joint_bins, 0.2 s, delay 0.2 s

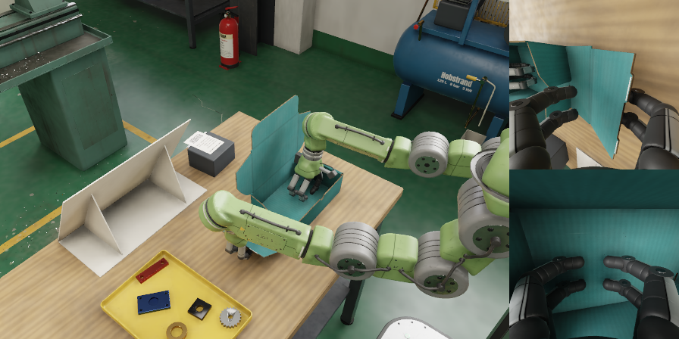R joints -17 16 52 29 48 -117 -34, 583 0 3, 1 16 -99, -3 99 16, 24, tips 19 -20 130, 18 20 131, -18 20 130, -18 -20 130. L joints 22 15 56 31 85 -141 -47, 569 267 54, 2 -50 -86, -3 86 -50, 45, tips 18 30 130, 18 -30 130, -18 -30 130, -18 30 130. Torso joints 667. Base. Camera 74 871 1018, 47 -57 -67, -77 -63 0

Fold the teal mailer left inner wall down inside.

128 128 131 128 130 125 130 55 127 127 128 128 128 128 128 128 128 128 128 128 122 130 142 119 136 120 142 86 128 128 128 128 128 128 128 128 128 128 128 128 128 128 128 128
